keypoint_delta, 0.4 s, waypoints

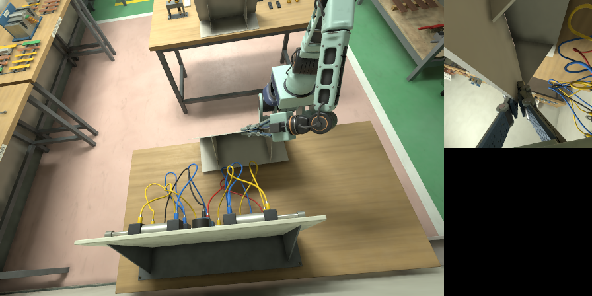R 18 707 426, -80 54 27, 8 53 -85, 2. Base. Camera 967, -10 89 45, 99 11 0

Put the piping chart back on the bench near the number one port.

R587502496501502498500497506 B500500500
